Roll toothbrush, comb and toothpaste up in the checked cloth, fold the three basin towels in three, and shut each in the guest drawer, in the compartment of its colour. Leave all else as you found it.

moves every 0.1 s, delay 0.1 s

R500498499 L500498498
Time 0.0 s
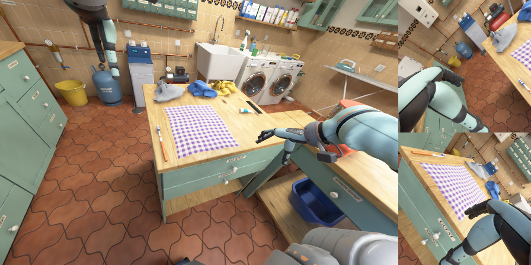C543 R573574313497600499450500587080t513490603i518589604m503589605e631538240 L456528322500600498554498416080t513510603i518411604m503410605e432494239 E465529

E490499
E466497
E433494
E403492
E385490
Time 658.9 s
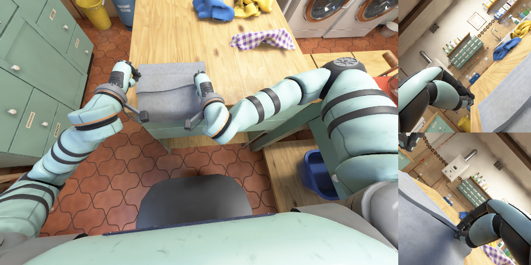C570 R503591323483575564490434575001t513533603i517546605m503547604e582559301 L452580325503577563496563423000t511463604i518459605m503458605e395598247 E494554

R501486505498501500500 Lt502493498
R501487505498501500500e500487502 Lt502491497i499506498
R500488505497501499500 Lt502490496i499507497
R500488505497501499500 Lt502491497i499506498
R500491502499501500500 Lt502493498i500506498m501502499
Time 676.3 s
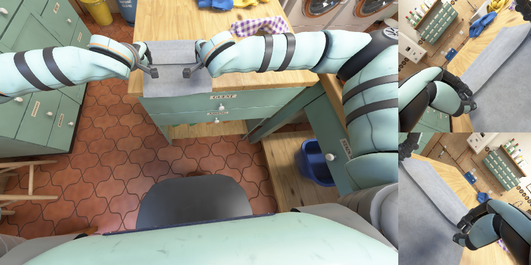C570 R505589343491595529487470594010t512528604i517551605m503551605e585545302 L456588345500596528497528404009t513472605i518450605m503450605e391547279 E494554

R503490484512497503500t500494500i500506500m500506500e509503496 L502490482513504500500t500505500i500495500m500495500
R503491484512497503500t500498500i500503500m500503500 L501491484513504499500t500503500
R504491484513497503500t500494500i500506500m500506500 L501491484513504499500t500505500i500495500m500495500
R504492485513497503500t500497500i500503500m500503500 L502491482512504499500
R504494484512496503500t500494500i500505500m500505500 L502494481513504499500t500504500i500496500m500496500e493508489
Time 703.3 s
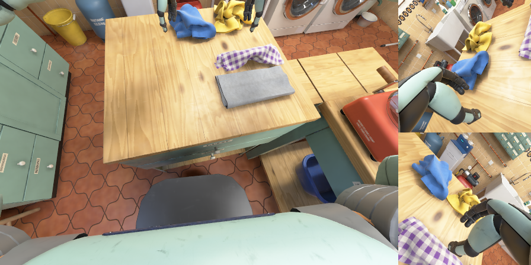C570 R544565361497600501488499599040t513513604i518565605m504566605e602521290 L478565364498600499465499406040t512487604i518434605m504434605e414527292 E494554

hold
R499497495500498500500 L504504503507498498500i500501500m500501500
R499496492500497500500 L511510508513497497500t500499500m500501500
R499496491500496500500 L513511508515497496500
R499495491500496500500 L513511508516496496500
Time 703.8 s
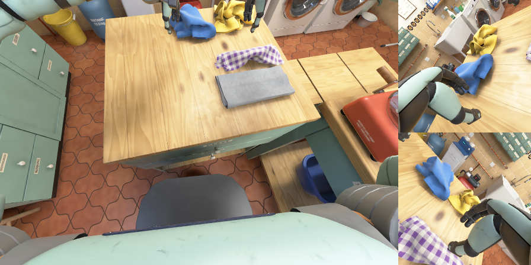C570 R544565359497600501485499599040t513513604i518565605m504566605e603521289 L481569367501599511468511406039t512487604i518435605m504435605e415529293 E494554

R498495490500496500500 L513511510516496496500t501495500i500503500m500501500
R499495490500496500500 L514512511516496496500t500499500i500501500
R498495491499496500500 L514513511516496496500t500496500i500502500m500502500
R498495492499496500500 L514513510516497496500t500501500i499500500m499500500
R498494491500496500500 L514513510516497496500i500501500m500501500
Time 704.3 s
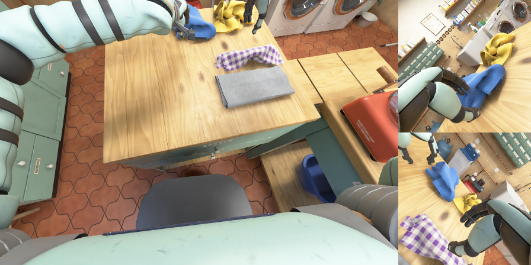C570 R543563355497600500478499597040t513513604i518565605m504566605e605521287 L489575374507591540477541412034t513483604i518437605m504436605e418540295 E494554

R498494491500497500500 L513513511516496496500t500501500
R499495491500497500500 L512512510516496496500
R498497491500496500500 L511511509515496496500m500501500e519527500
R498498494 L508513510510498497500e518518500
L503517510
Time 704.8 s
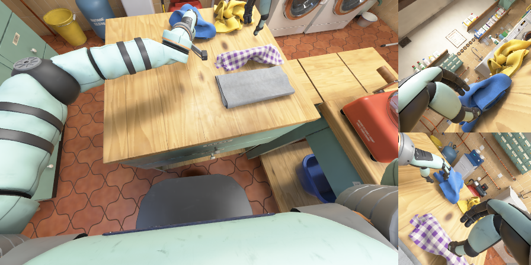C570 R543561351497600500471499596040t513513604i518565605m504566605e607520284 L496582380511576564486565425034t513484604i518438605m504437605e426555295 E494554

L500518511
L500517510
L500509505
L499501501
hold
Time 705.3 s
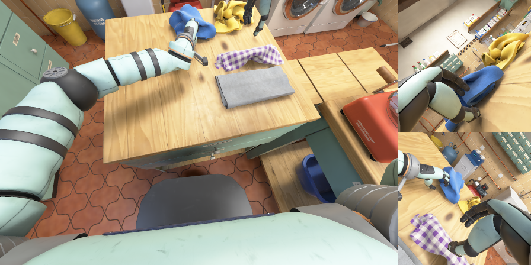C570 R543562351497600500471499596040t513513604i518565605m504566605e607520284 L497591385511575565487566426034t513484604i518438605m503437605e432561295 E494554

R499498498 L499498498
L499498499
L499498503
L500499507
L500499508
L499499508
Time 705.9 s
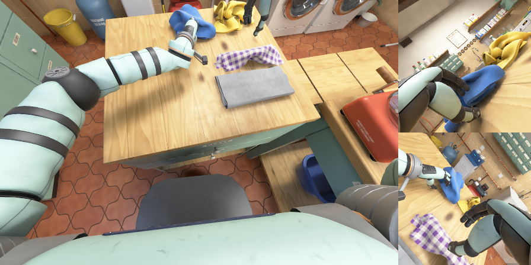C570 R543562351497600500471499596040t513513604i518565605m504566605e608520284 L497591387511575565487566426034t513484604i518438605m503438605e434561295 E494554

L499498509
L501497509
L501498508
L500498508
L500498504
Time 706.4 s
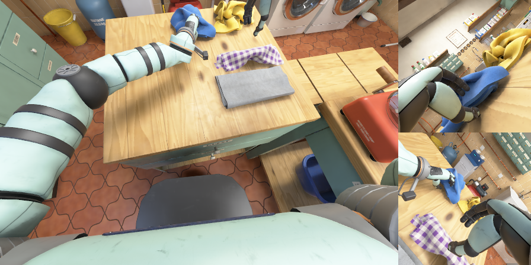C570 R543562351497600500471499596040t513513604i518565605m504566605e607520284 L498591393511575565487566426034t513484604i518438605m503438605e439560296 E494554

hold
hold
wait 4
L499497498
hold
L499498498
